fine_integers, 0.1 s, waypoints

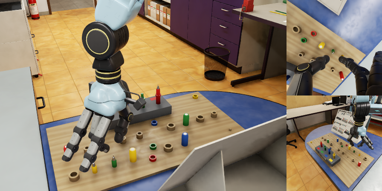R 630 -88 100, 1 6 -100, 13 99 6, 27, tips 0 -26 175, 30 122 159, 0 24 178, -30 122 159. Camera 254 378 566, 44 -75 -49, -87 -49 -3
62992,-8791,9976,2046,31300,978,2702,0,-2619,17547,3034,12242,15907,0,2413,17772,-3034,12235,15914

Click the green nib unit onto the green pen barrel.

62990,-8827,7610,-1822,31411,987,2618,0,-2714,17531,3034,12489,15678,0,2357,17770,-3034,12518,15643
